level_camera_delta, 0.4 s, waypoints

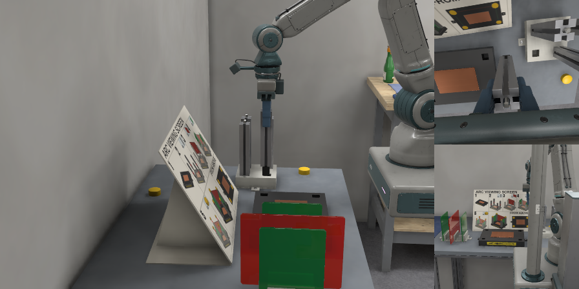R 129 391 1474, 0 100 1, 13 -1 99, 30. Base. Camera 619, 0 30 96, 100 2 0

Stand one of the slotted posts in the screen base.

R477500343500500500490 B500500500
